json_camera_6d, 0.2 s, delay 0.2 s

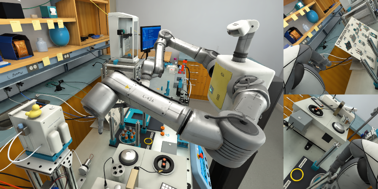R 18 57 951, -3 89 46, -26 44 -86, 5, tips 16 35 134, 19 65 135, 7 48 68, -12 47 60. L -178 99 622, -15 74 65, 44 64 -63, 104, tips 9 10 133, 25 -112 135, 6 -113 135, -11 -113 131. Base. Camera 731, 3 -89 -46
{"right": {"position": [0.018, 0.057, 0.951], "rotation": [0.965, 0.147, -0.218, -0.262, 0.438, -0.860], "gripper": 0.005, "thumb": [0.016, 0.035, 0.134], "index": [0.019, 0.065, 0.135], "middle": [0.007, 0.048, 0.068], "ring": [-0.012, 0.047, 0.060]}, "left": {"position": [-0.178, 0.099, 0.622], "rotation": [0.888, -0.192, 0.417, 0.436, 0.639, -0.634], "gripper": 0.104, "thumb": [0.009, 0.010, 0.133], "index": [0.025, -0.112, 0.135], "middle": [0.006, -0.113, 0.135], "ring": [-0.011, -0.113, 0.131]}, "base": [0.000, 0.000, 0.000]}

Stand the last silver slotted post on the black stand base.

{"right": {"position": [0.016, 0.063, 0.951], "rotation": [0.958, 0.157, -0.239, -0.285, 0.436, -0.854], "gripper": 0.000, "thumb": [0.021, 0.056, 0.127], "index": [0.021, 0.045, 0.127], "middle": [0.007, 0.048, 0.069], "ring": [-0.011, 0.046, 0.060]}, "left": {"position": [-0.178, 0.100, 0.621], "rotation": [0.888, -0.193, 0.417, 0.437, 0.639, -0.634], "gripper": 0.104, "thumb": [0.009, 0.010, 0.133], "index": [0.025, -0.112, 0.135], "middle": [0.006, -0.113, 0.135], "ring": [-0.011, -0.113, 0.131]}, "base": [0.000, 0.000, 0.000]}
